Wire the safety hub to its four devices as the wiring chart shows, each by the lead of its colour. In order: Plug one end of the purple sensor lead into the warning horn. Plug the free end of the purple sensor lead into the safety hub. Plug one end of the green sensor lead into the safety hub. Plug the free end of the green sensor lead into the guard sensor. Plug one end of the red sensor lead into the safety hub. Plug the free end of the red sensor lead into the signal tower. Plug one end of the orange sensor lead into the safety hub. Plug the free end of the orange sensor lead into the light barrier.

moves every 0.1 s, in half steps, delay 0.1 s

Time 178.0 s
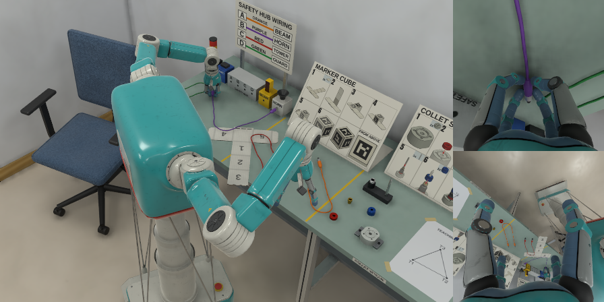C543 R546744478500599514429490570126t500427623i572500623m500572623r428500623e501725426 L485844725500600510426507433020t500514623i516500623m500481624r482500624e418768703

Lt500488493i483500490m500521489r521500489
Lt500480488i473500482m500530481r531500480
Lt500478486i471500479m500532478r532500477
Lt500482488i475500483m500528481r528500481
Lt500486492i481500489m500522487r522500487
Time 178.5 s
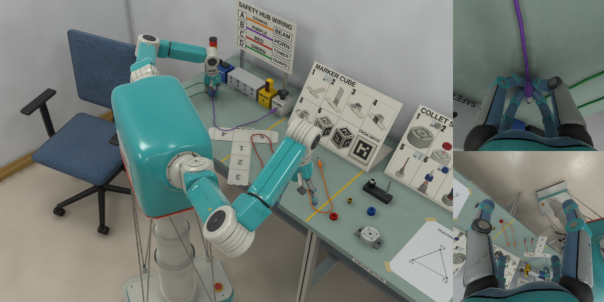C543 R546744478500599514429490570126t500427623i572500623m500572623r428500623e501725426 L485844725500600510426507433014t500512622i514500622m500484622r485500623e418769703

hold
hold
L500474496500508500500i480500488
L504450489502520499500
L512436480504538498500
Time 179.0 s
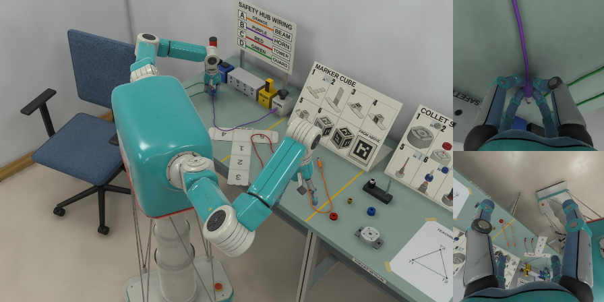C543 R546744479500599514429490570126t500427623i572500623m500572623r428500623e501725426 L486838724502599511419508441015t500512622i514500622m500484623r485500623e417765703

L522438469503556501500
L538454470503564501500
L552476478504566498500
L556502496503560496500
L554522513503552496500
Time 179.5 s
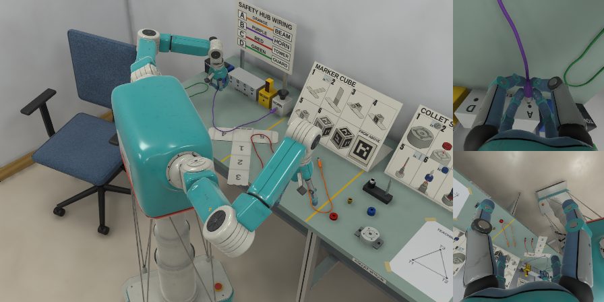C543 R546744478500599514429490570126t500427623i572500623m500572623r428500623e501725426 L499832719510599510401510495015t500512622i514500622m500484623r485500623e422765704

L540530518502530499500
L525526514500510500500
L511514508500502500500
hold
hold
